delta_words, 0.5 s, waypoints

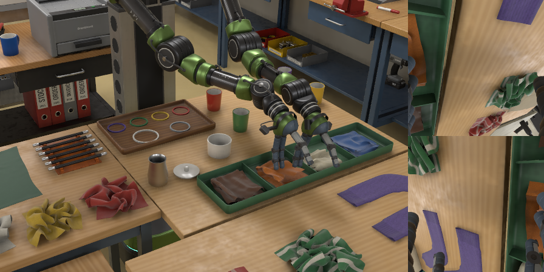R 280 888 1373, 23 82 -52, -47 56 68, 126, tips 0 -75 145, 12 74 146, -12 74 146. L 356 910 1407, 4 85 -52, 63 -42 -65, 126, tips 0 75 145, 12 -74 146, -12 -74 147. Base. Camera 1003, 1 50 86, 100 -1 0

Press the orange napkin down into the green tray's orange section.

R left 1 down 29 near 1t500500500i500500500m500500500 L down 29 near 1 close 1i500500500m500500499
